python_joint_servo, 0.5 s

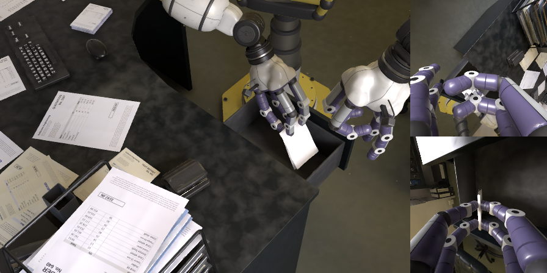R joints 119 13 -110 109 -92 40 37, 626 183 711, 24 52 -82, -35 -75 -57, 0, tips 29 -11 236, 29 13 236, -29 14 236, -29 -11 237. L joints 127 44 -106 79 -55 81 -34, 824 321 947, 16 -39 -91, 33 -84 42, 52, tips 29 -40 151, 29 -117 235, -29 -117 234, -29 -34 156. Torso joints 320. Camera 1645 353 1938, -56 -26 -78, -36 93 -6
right.servo_j([2.072, 0.228, -1.912, 1.911, -1.602, 0.696, 0.638])
right.gripper.move(0.000)
right.move_thumb(0.029, -0.011, 0.236)
right.move_index(0.029, 0.013, 0.236)
right.move_middle(-0.029, 0.014, 0.236)
right.move_ring(-0.029, -0.011, 0.237)
left.servo_j([2.217, 0.760, -1.847, 1.375, -0.952, 1.417, -0.591])
left.gripper.move(0.052)
left.move_thumb(0.029, -0.040, 0.151)
left.move_index(0.029, -0.117, 0.235)
left.move_middle(-0.029, -0.117, 0.234)
left.move_ring(-0.029, -0.034, 0.156)
torso.move(0.320)

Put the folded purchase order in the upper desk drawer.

right.servo_j([1.949, 0.230, -2.007, 1.948, -1.921, 0.586, 0.814])
right.move_thumb(0.029, 0.005, 0.229)
right.move_index(0.029, -0.008, 0.227)
right.move_middle(-0.029, -0.007, 0.227)
right.move_ring(-0.029, 0.011, 0.227)
left.servo_j([2.217, 0.762, -1.847, 1.375, -0.951, 1.416, -0.591])
left.move_middle(-0.029, -0.117, 0.235)
